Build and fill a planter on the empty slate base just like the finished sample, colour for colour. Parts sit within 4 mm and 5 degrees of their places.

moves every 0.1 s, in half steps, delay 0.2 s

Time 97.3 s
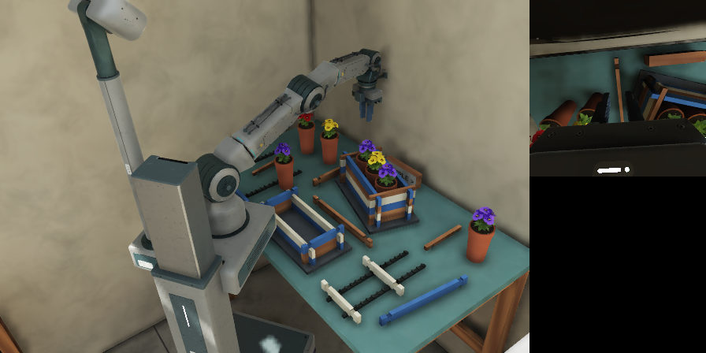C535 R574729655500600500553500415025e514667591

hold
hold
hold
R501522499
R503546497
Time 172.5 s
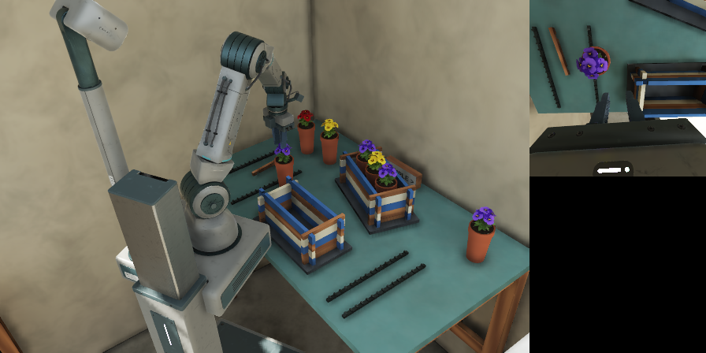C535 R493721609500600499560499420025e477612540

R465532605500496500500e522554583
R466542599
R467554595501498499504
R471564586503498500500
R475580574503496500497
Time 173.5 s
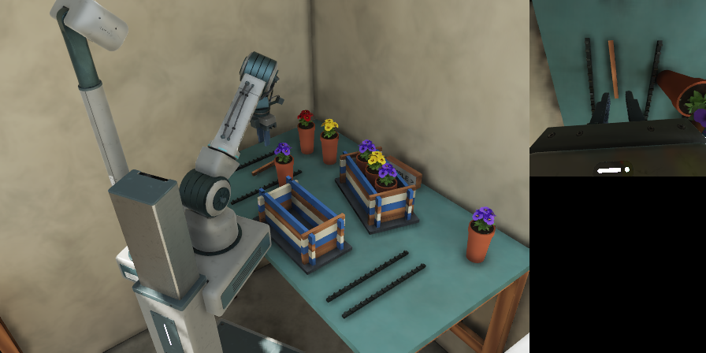C535 R477749655500600499563500422026e483643581

R500522500
R500508500
hold
hold
R501526499500502500500
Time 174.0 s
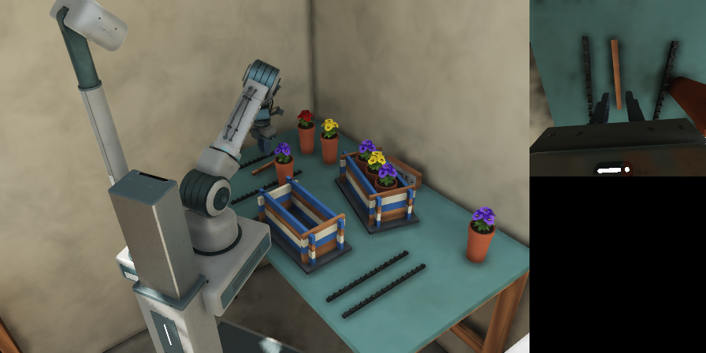C535 R477760656500600500564500423026e484650585

R501550499
R500564500500502500500
R500560500
R500550497500502500500
R501536499
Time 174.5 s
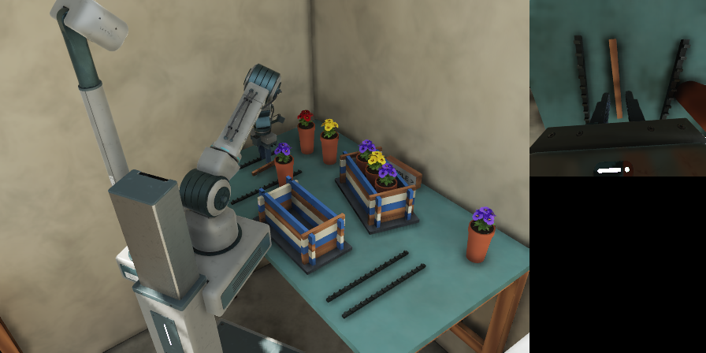C535 R477770656500600500563500422026e484655588

R500522500
R499512499
R499506499
R500502500
hold
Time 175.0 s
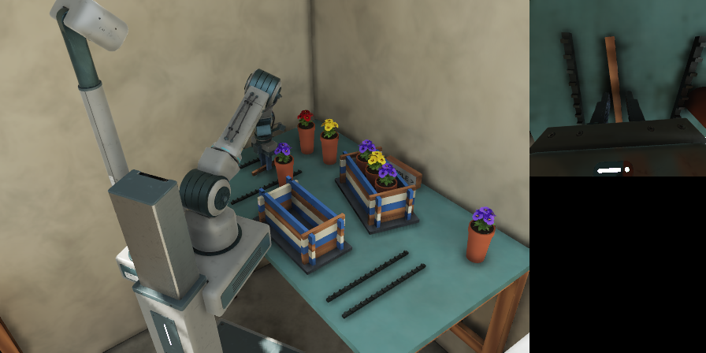C535 R477777656500600500563500422026e484660591

R500498500500500500480
hold
hold
hold
hold
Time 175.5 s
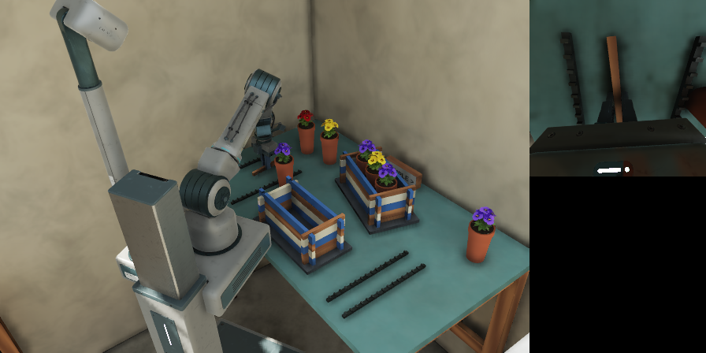C535 R477777656500600500563500422011e484660591

hold
R500478500
R500454500
R500430497501502499500e503456476
R500416492
R504404483500502500500
R504400475499504501500
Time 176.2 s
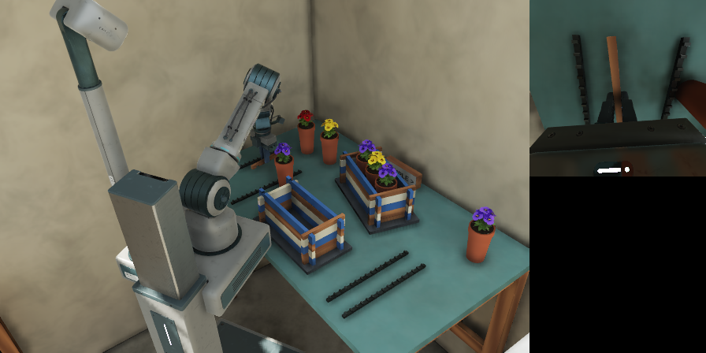C535 R477767656500600501562500422011e484655588

R506400465
R508404455
R508410441500504500500
R509418432e495432426
R511430423e494436422
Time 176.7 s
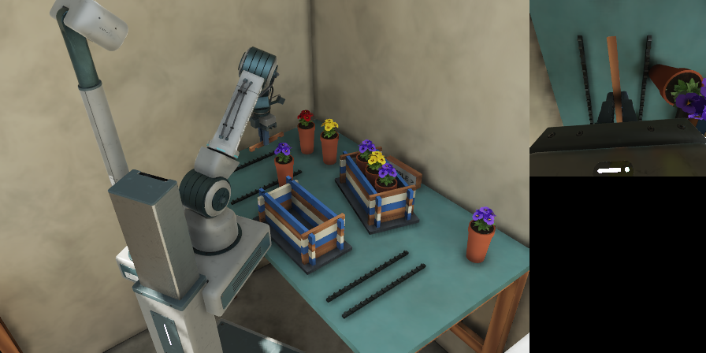C535 R478741647500600501560501420011e483636575

R512442413497502500500e488440419
R513452404499504501500
R513460401499504501500
R515470397499504501500
R513478396
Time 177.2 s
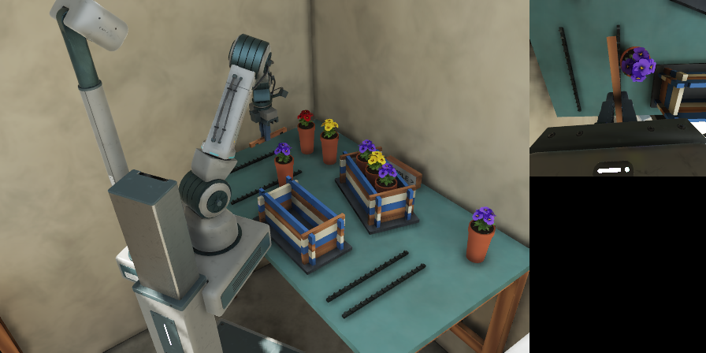C535 R482724622500600501558500418011e478616549

R513486393500502500500
R515492394500504500500
R515504394
R513516399497504500500
R511542414
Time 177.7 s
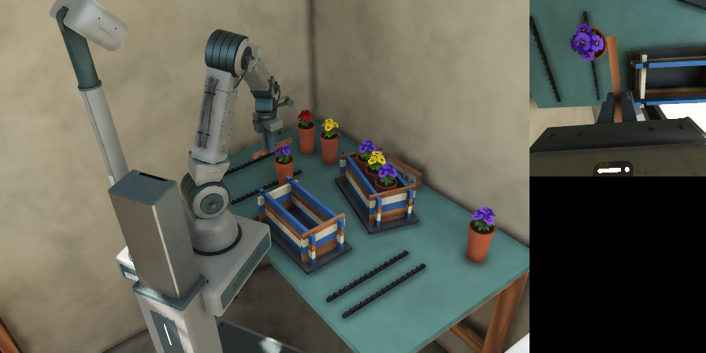C535 R485721597500600501556501417011e468607533

R507566434500502500500
R505578461500502500500
R501574483
R500556497e551522529
R499534499
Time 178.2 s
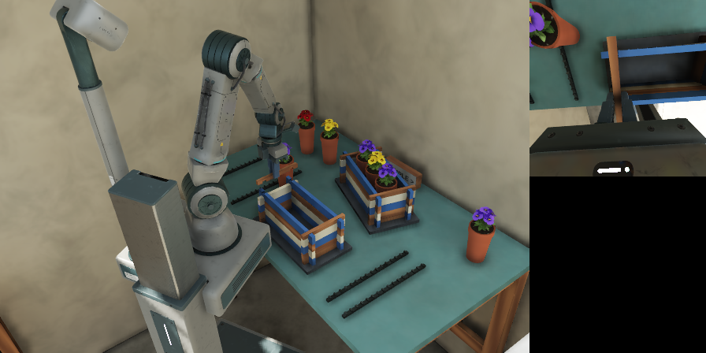C535 R487737580500600500554500416011e470607531

R500514500
R499504501500500500500
hold
hold
hold
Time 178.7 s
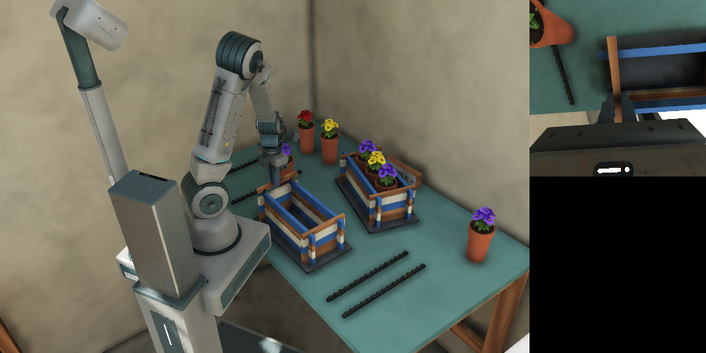C535 R487742580500600500554500416011e475609534

hold
R499504501499500501500
R497508503
R497512503500500503500
R499512501
R499514499
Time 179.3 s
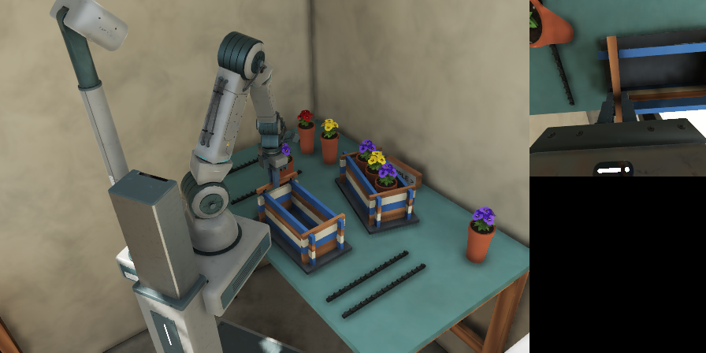C535 R487743580499600499554500416011e476610535

R500516500
R500516500
R500514500
R499510499
hold
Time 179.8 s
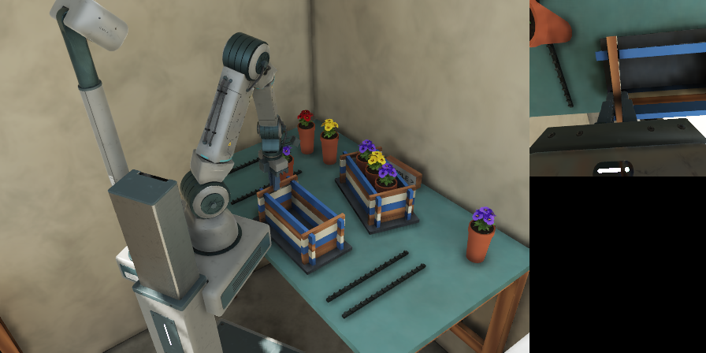C535 R487746580499600500554500416011e478612537

hold
hold
R500500500500500500500
hold
hold
hold
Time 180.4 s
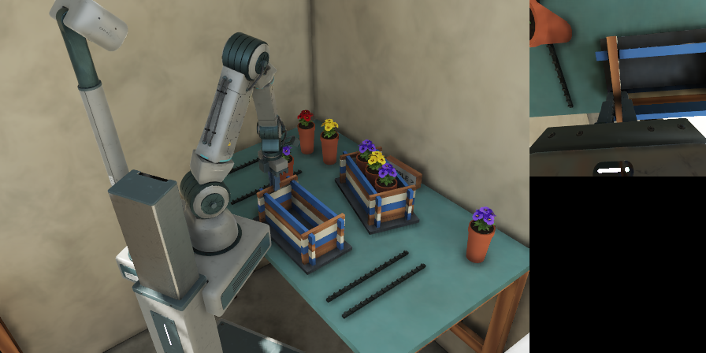C535 R487746580499600500554500416011e478612537

hold
R500500500500500500514
R500500500500500500513
hold
hold
hold
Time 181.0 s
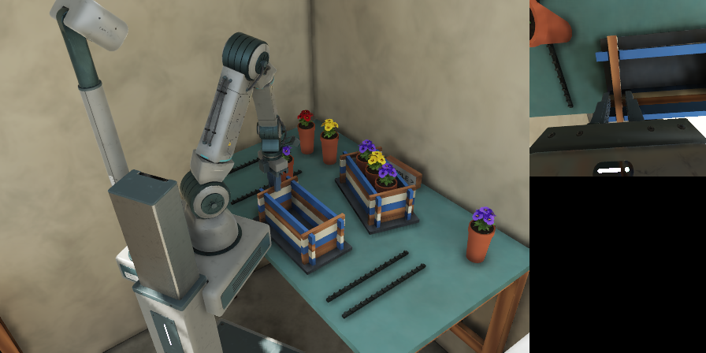C535 R487747580499600500554500416024e478612538

hold
R500482500499504501500
R500462500499508501500
R501442507500518500500
R501432518500528500511
R502430538500536500500
R504434558500538500526
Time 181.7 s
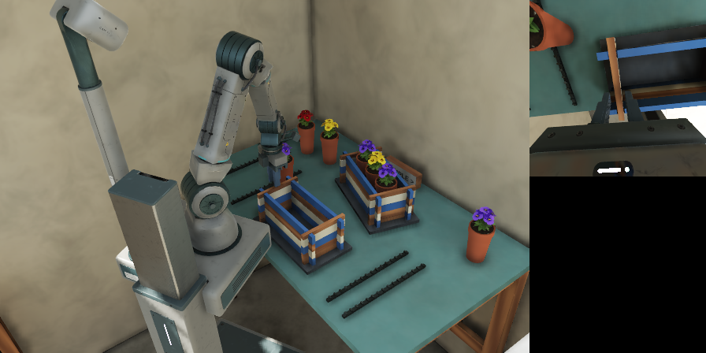C535 R487740581499600500548500412024e473609533

R504448575499540499500
R503462584499540499523
R503476589500540500500
R506484592500540500513
R504490594500540500500e533526554
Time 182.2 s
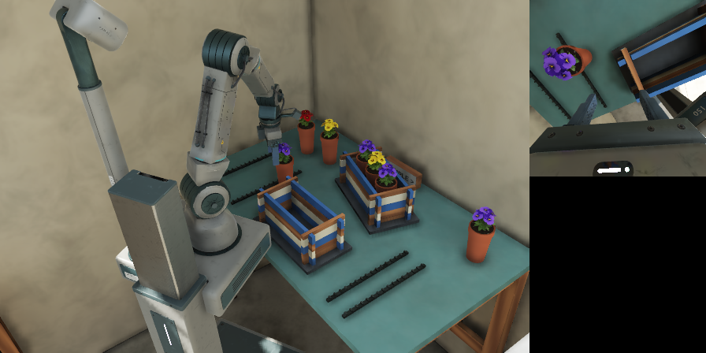C535 R487724596500600500515500401082e467607534

R504496594501538499500
R503506584501536499500
R503516568500530500500
R502524544500524500500
R503526521501516499500
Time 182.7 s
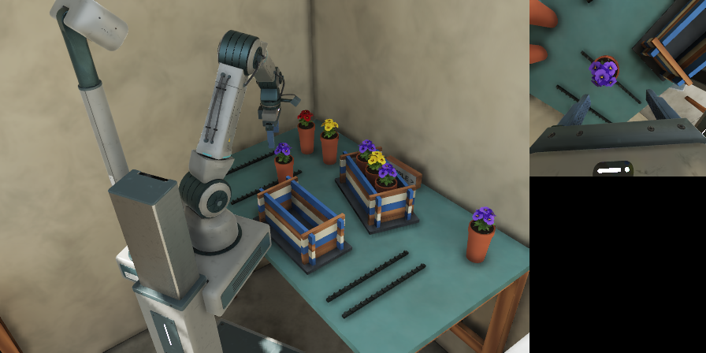C535 R488722620500600500480500402095e474614549

R501516507501508499500
R499506501
hold
hold
R514504495
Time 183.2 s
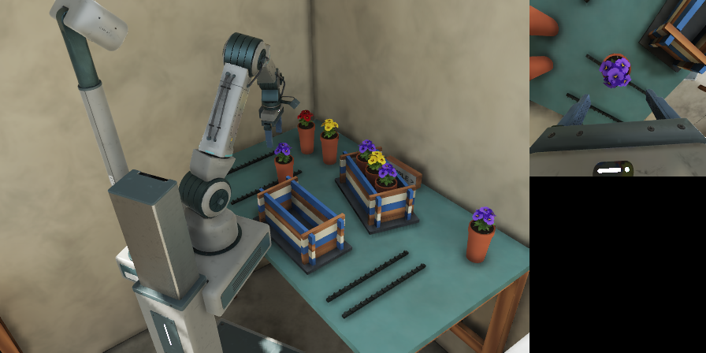C535 R488726626500600500467500405095e476618555

R529514490
R535534487
R527554489
R517570492e530530524
R507574496e528534528
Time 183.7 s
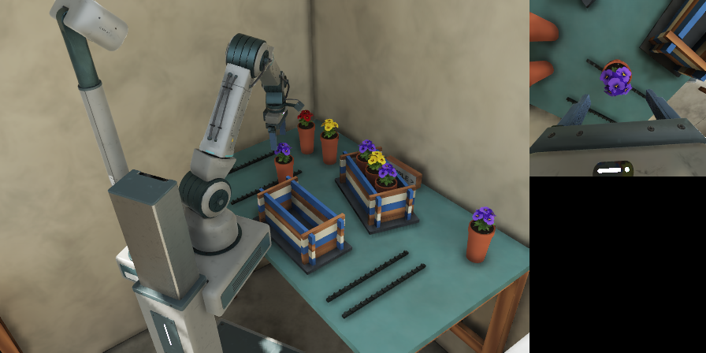C535 R493730625500600500468500405095e478619556

R504564499
R500550500
R500536500
R499524499
R500514500
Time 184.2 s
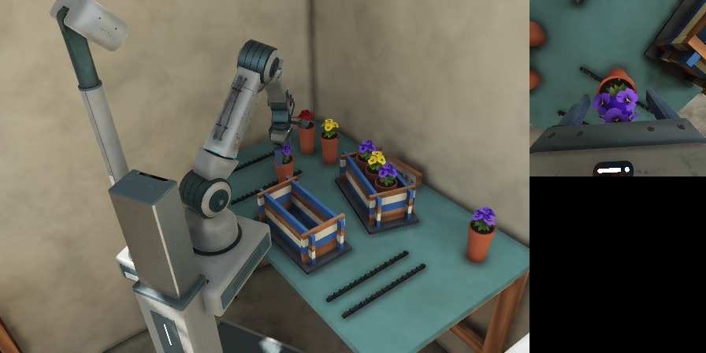C535 R495748624500600500467500405095e484627563

R500508500
hold
hold
R500500497500500500472
hold
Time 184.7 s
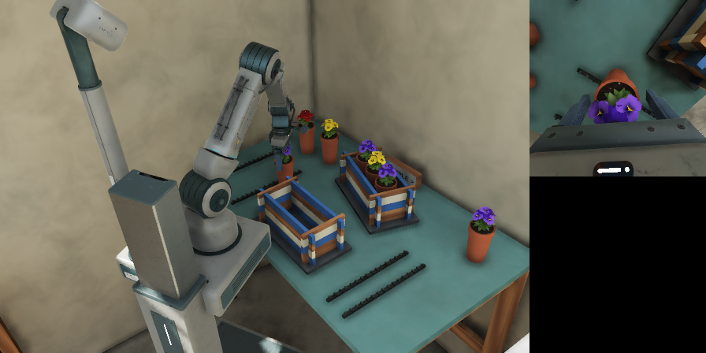C535 R495751624500600500468500405095e485628564

R500500500
hold
hold
R500500500500500500493
hold
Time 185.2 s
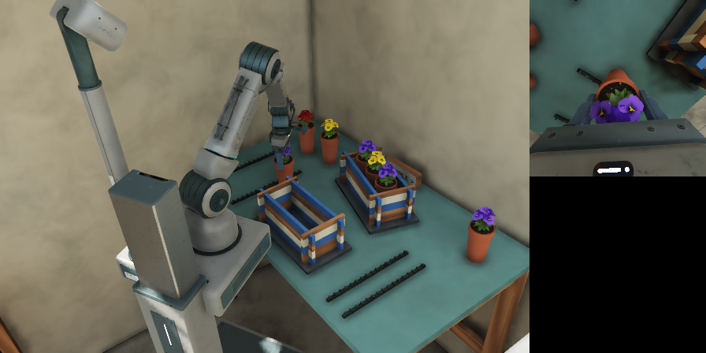C535 R495751624500600500468500405072e485628564

hold
R500478500
R500454497
R500426494
R501410489500502500500
R501400480e473452441
R502398466500502500500e469450433
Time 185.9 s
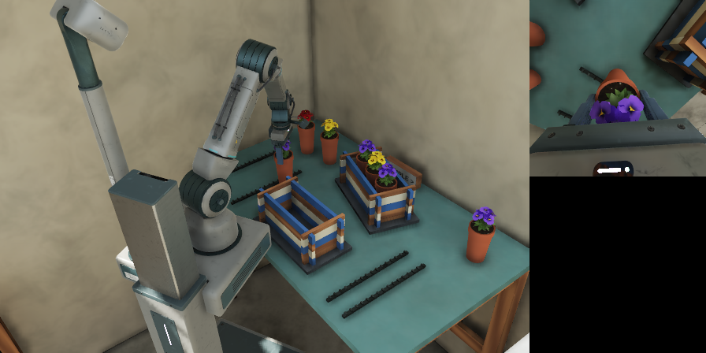C535 R495743623500600500468500405072e483624560

R501404448500502500500
R500414438501502499500
R499428422500502500500
R500438411500502500500
R500452402500502500500
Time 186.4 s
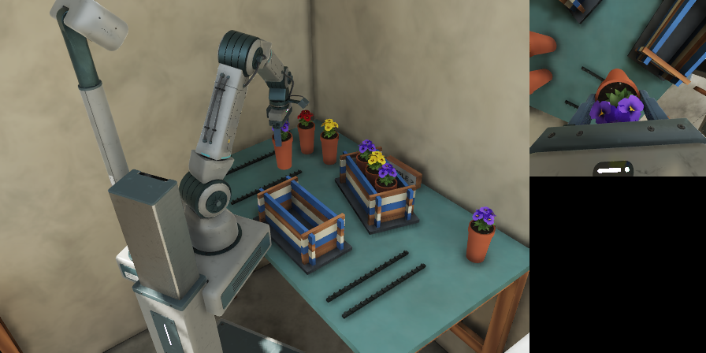C535 R495718613500600500466500406072e473611543

R500464397
R501476394499502499500
R501488394499504499500
R499512407
R501540424499502501500
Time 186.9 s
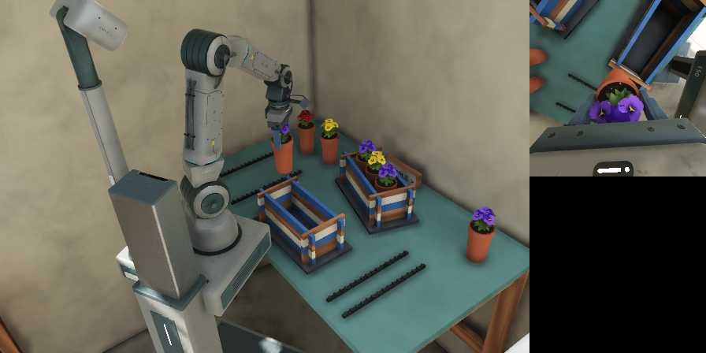C535 R495707587500600501465501406072e454602525

R501572456
R501592483
R499590499
R499576501
R497552500
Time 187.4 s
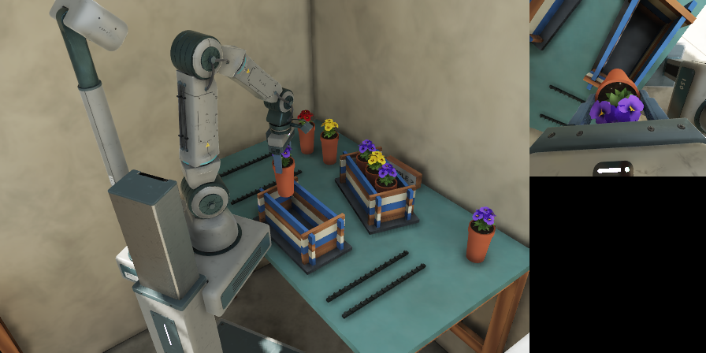C535 R496720571500600500463500407072e453602523

R497532500
R500514500
R500502500
hold
hold
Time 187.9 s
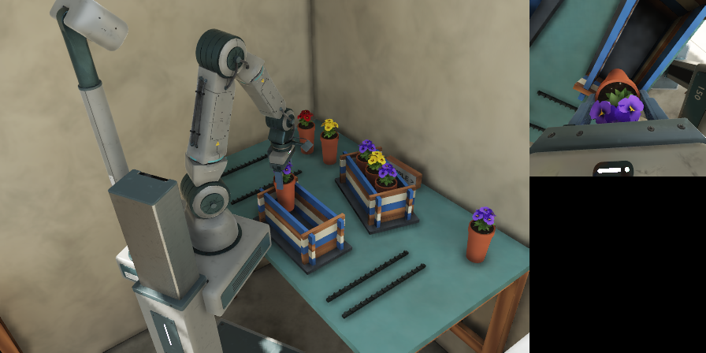C535 R495734572500600500463500407072e464605529

R497512500
R497526500
R496542498e542516519
R497548500
R499542499
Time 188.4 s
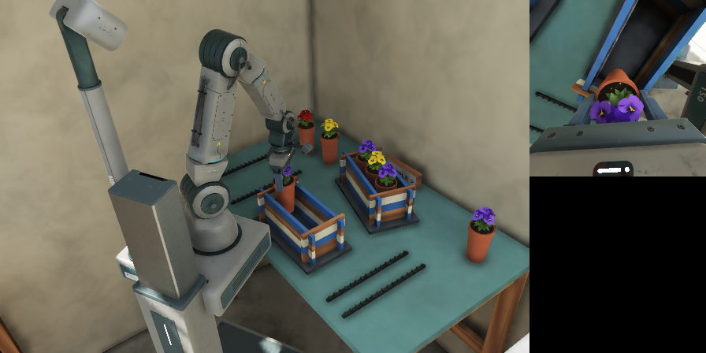C535 R495737572500600500463500407072e467606530

R500528500
R500516500
R500512500
hold
hold
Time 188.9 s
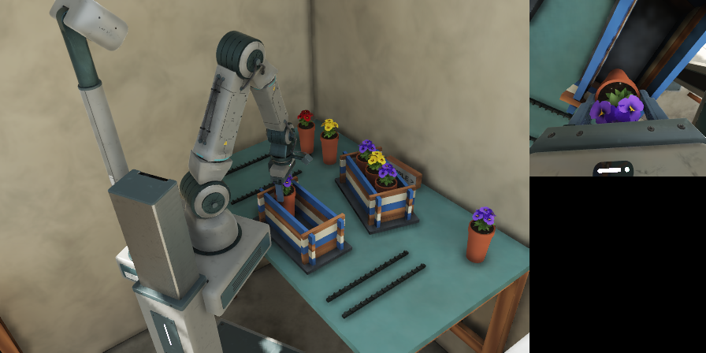C535 R495747572500600500463500407072e475610536

hold
R499500499500500500514
R500500500500500500504
R500500500
hold
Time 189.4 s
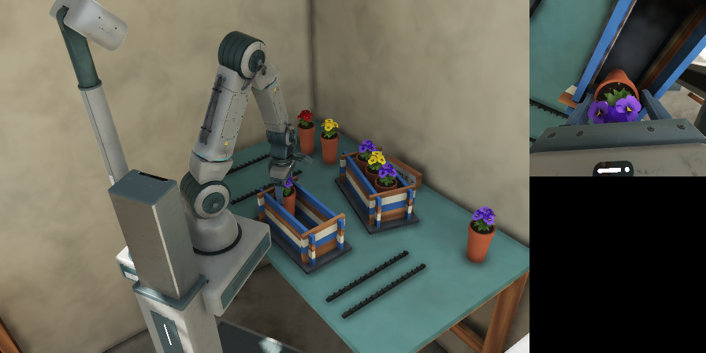C535 R495747572500600500463500407086e476610537

hold
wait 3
R500478500
R500454500
R500430500
R501418501
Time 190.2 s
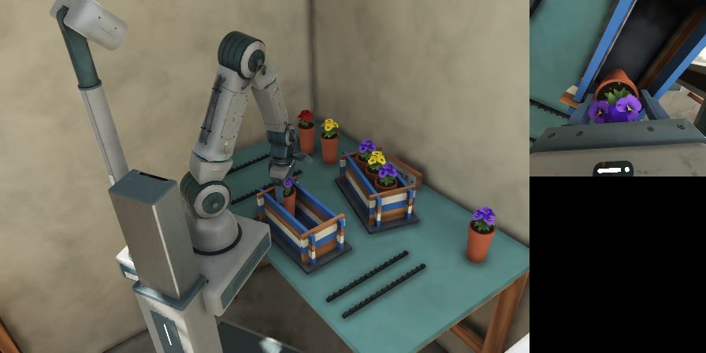C535 R495746572500600500463500407076e475610536

R505408509
R510408523
R522428551500498500500
R535454577500498500504
R542480594
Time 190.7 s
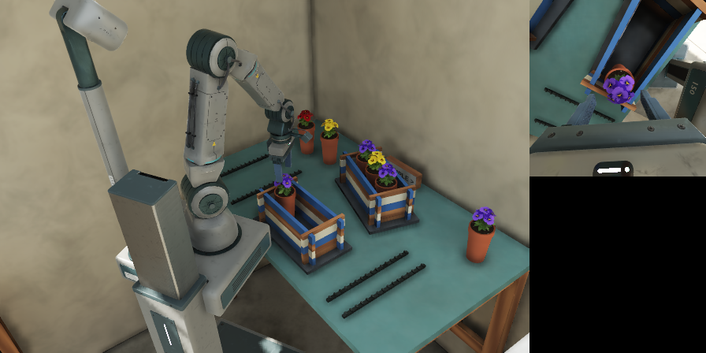C535 R496724574500600500463500407076e458603525

R544494598
R544500598500498500500e574534552
R544502598500498500505e570538553
R544502598e563540557
R542502597501498499503e554542559
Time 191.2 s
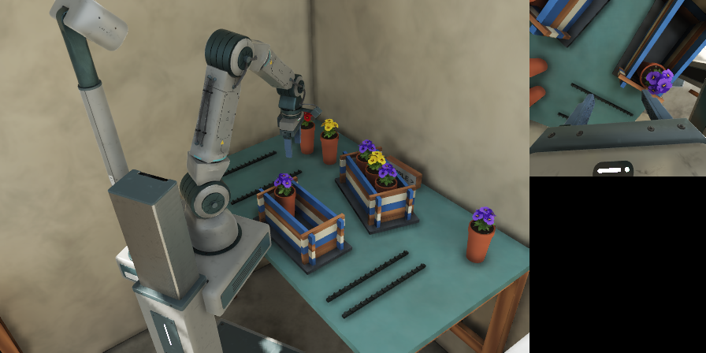C535 R506718597500600500464500407080e471608535

R542500597
R544500598501498499504
R544502598
R544502598
R541500598500498500500
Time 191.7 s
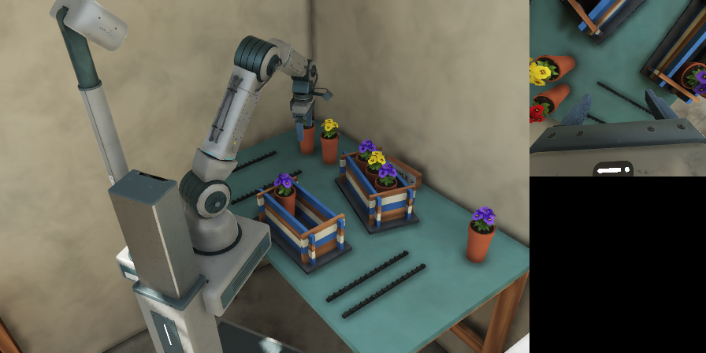C535 R517718622500600500466500406092e485620551

R542502597
R544504598e528588575
R542506597501498499505e522600577
R536518584
R528532566
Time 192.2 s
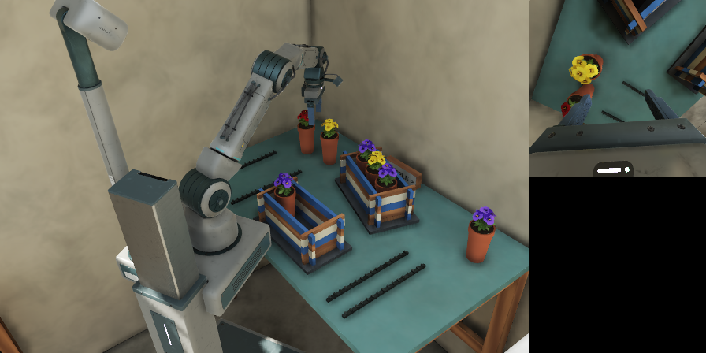C535 R528718648500600499466499406092e493639570

R518538540
R509536519
R504520504
R501506501
R501498501501500499503
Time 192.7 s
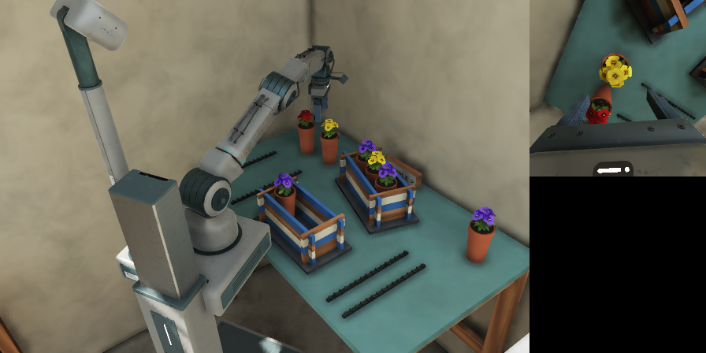C535 R534726662500600499467499406097e495661584

R500498500
hold
R500500500500500500494
hold
hold
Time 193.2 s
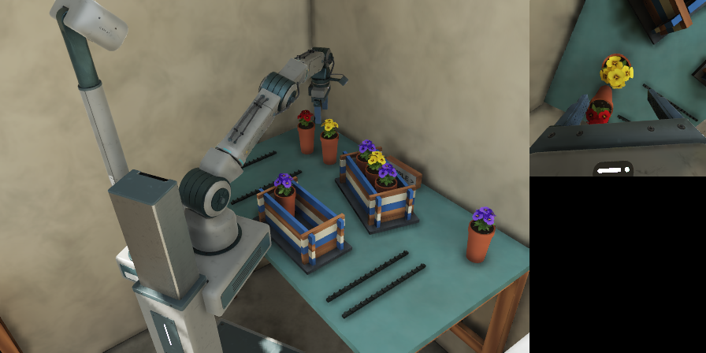C535 R534726663500600500467500406100e495660584

hold
R513506494
R527516489
R533534486
R527552489
R517570492
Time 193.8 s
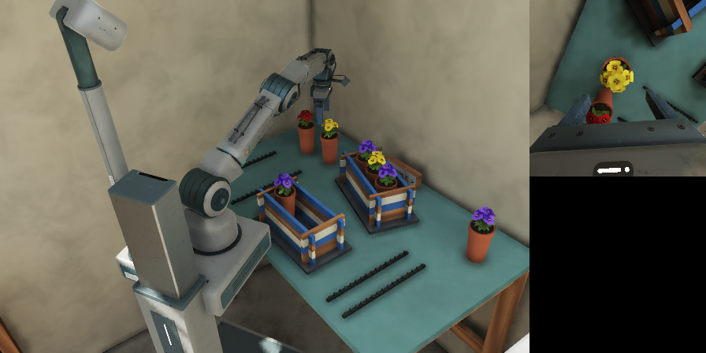C535 R536728662500600500467500406094e496662584

R509576495
R503568497
R500550500
R500534500
R500524500
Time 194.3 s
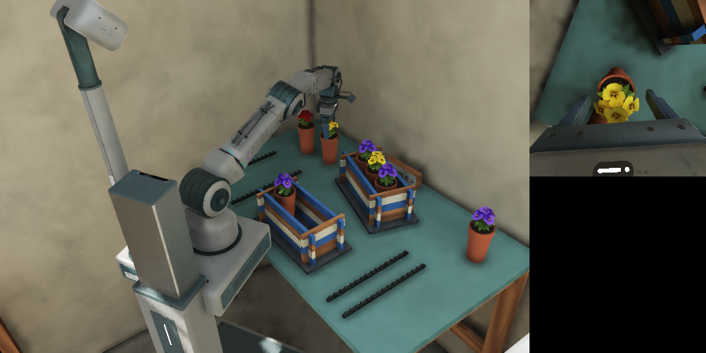C535 R541744660500600500467500406094e499669584

R500514500
R500508500
R500504500
R500502500500498500472
hold
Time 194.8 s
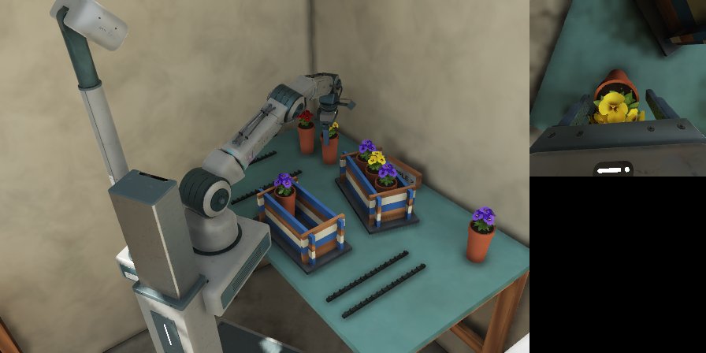C535 R541750660500600500467500406094e500671585

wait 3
R500500500500500500493
hold
hold
R499478499
R499452499
R500422494
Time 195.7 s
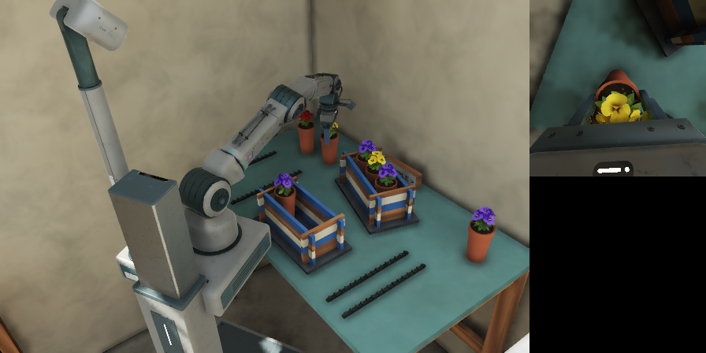C535 R541751660500600500468500405072e500672585

R498404489501502501500e500450479
R494396478e499434469
R490394468500502500500e493422463
R484396455e488412451
R480402442
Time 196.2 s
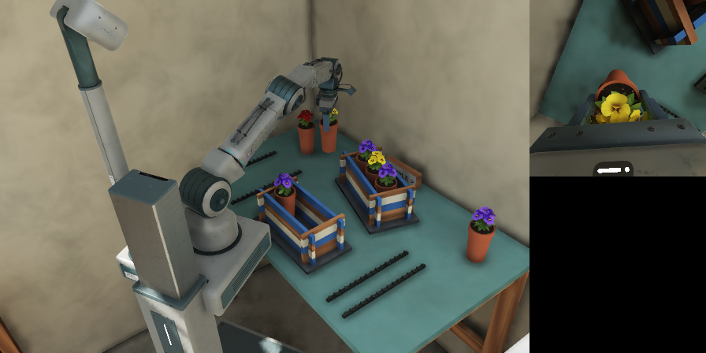C535 R540732657500600500467500406072e499660581

R476412432500502500500
R474420424
R471432415
R469440409
R466450404
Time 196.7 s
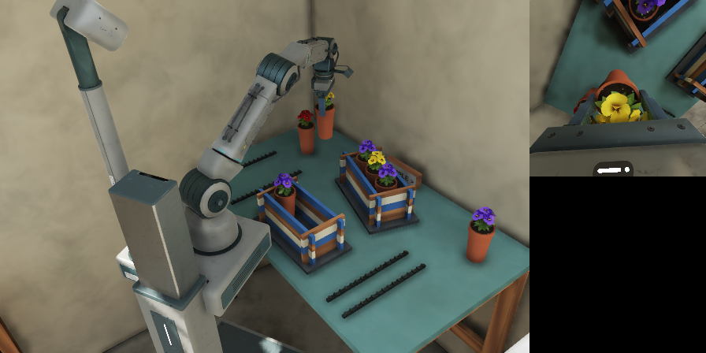C535 R535709642500600500466500406072e494636565

R465456402500502500500
R465464399e451436420
R465468396
R467476395499502501500
R464480395
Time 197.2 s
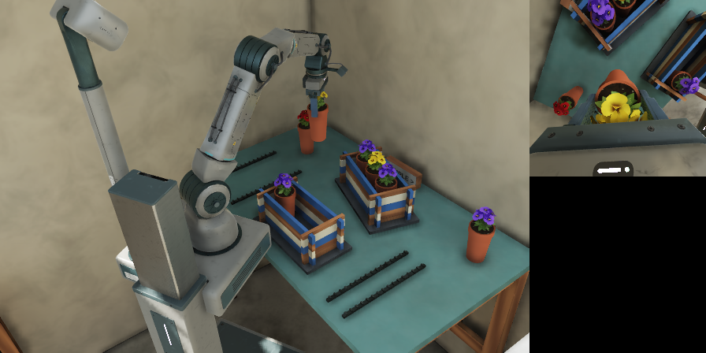C535 R526697617501600500465501406072e483616544

R464484395
R465488394
R465492394500502500500
R464494395
R464500395
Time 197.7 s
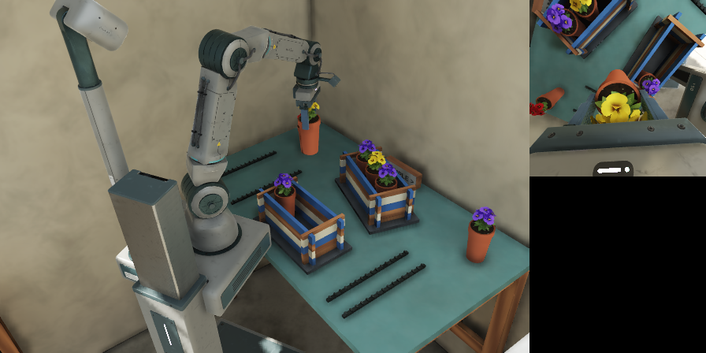C535 R517692590500600500465500406072e464605527

R464510395
R466532404499502501500
R471554418
R483578445
R490596471
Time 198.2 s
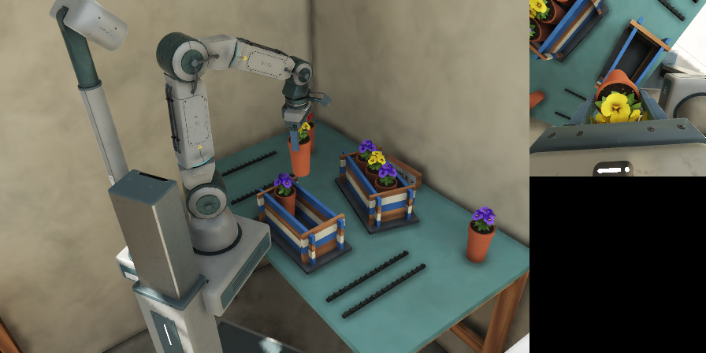C535 R507697561500600500463500407072e441601517

R496606490500500500504
R497604497
R497592500
R499578501
R499554501
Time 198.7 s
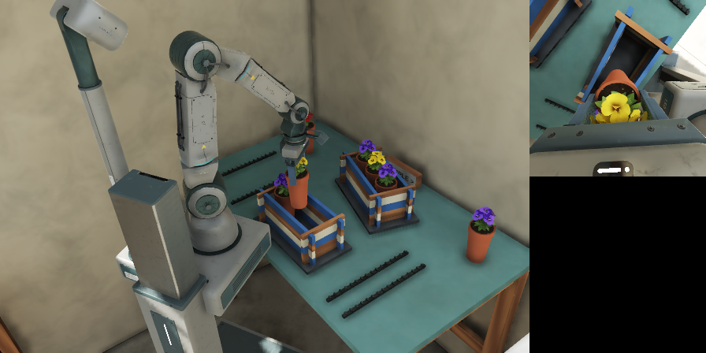C535 R506721555501600500463500407072e452602520

R499532501
R499512499
R500502500
hold
hold
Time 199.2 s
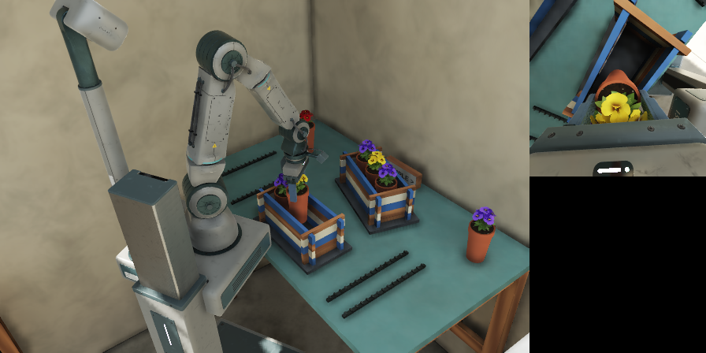C535 R505734555500600500463500407072e465604524

R500510497e517504495
R500526492e533510500
R502542493e545516511
R499550499e551522521
R496544501e543520520
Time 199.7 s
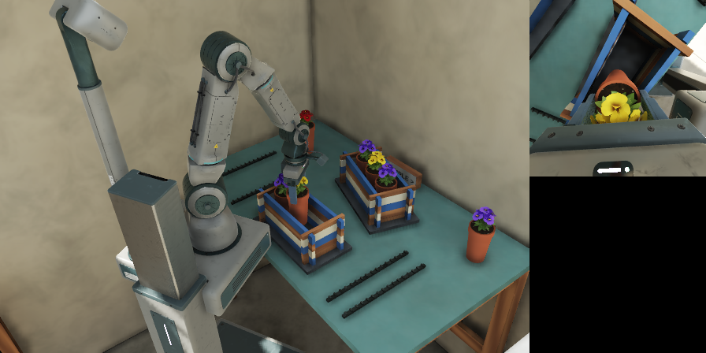C535 R506737555501600500463500407072e469605523

R497530500e530516516
R499516499e517512509
R500510500e511506506
R500504500e506504503
Re501502501
